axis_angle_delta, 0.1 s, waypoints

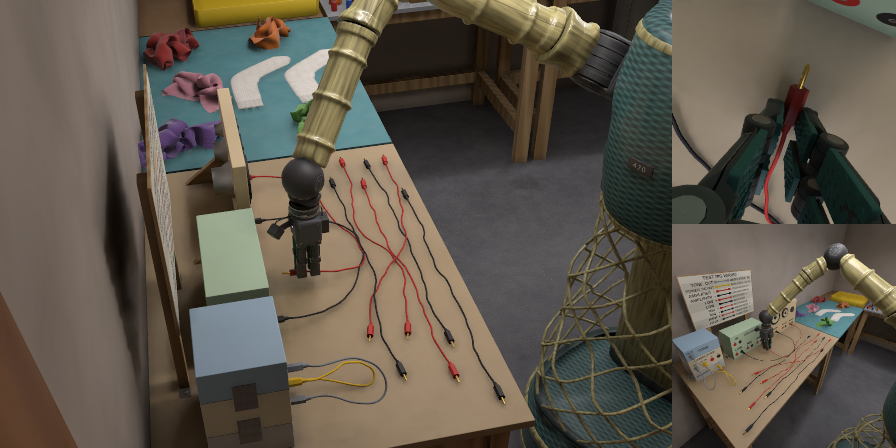R 795 -382 50, 1 -1 -100, -37 -93 1, 13. Base. Camera 1555 804 1193, -47 -66 -59, -80 60 -3

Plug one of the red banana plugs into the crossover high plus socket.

position: 1.0 -0.9 -0.1; rotation: 0.02 -0.02 -1.00 2.2; gripper: 0.0
base: 0.0 0.0 0.0
